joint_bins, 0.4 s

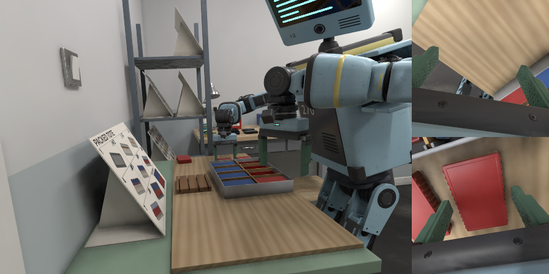R joints 83 49 -85 110 -107 85 -29, 423 -227 43, 0 0 -100, 100 1 0, 83. L joints 89 72 -73 124 -92 95 -96, 370 337 165, 0 -1 -100, 53 -85 1, 110. Torso joints 490. Base. Camera 610 909 344, -8 -98 -16, -99 9 -5

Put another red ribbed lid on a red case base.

127 128 128 128 127 127 128 192 128 128 128 128 128 128 128 255 128 128 128 128
